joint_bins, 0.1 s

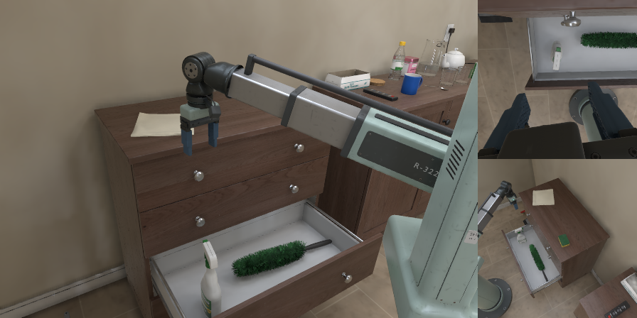R joints -76 102 125 129 -1 -101 22, 230 721 941, 2 2 -100, 81 -58 1, 75. Camera -583 432 1355, 86 19 -47, 23 -97 3

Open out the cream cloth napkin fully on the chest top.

131 129 136 136 129 126 122 215
